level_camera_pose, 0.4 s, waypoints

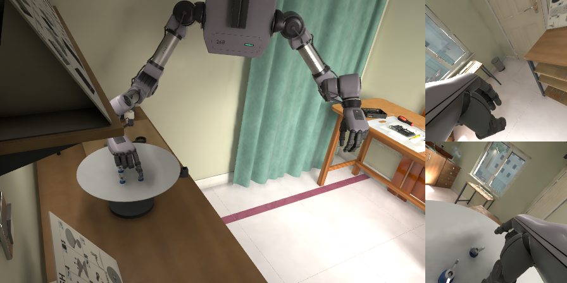R -226 678 920, 18 96 -23, 58 -29 -76, 75, tips 16 -17 121, 26 103 125, 5 44 74, -11 40 66, -27 38 59. L 529 550 989, 0 100 0, -15 0 99, 23, tips 15 -28 124, 22 -66 125, 5 -65 125, -11 -40 66, -27 -38 60. Base. Camera 857, 4 50 86, 100 -9 0
R443669480518596477558471424075t500500500i500500500m500500500r500500500l500500500 L632638497500600500485500599023t500500500i500500500m500500500r500500500l500500500 B500500500

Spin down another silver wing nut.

R435669478518596476558470424067t499508503i500502499r500500499l500500499 L632637497500600500485500599023
